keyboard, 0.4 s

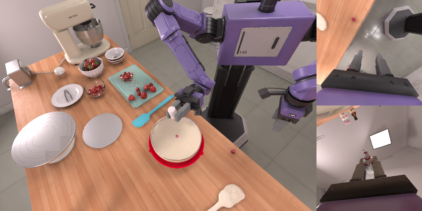R 7 456 321, -61 -13 -78, 78 -21 -59, 25. L 366 528 315, 0 100 0, 48 0 88, 40. Camera 1593, -8 78 62, 100 10 0

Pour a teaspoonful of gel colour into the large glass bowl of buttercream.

R> a5 f2 w2 k3 q1 l7 x7
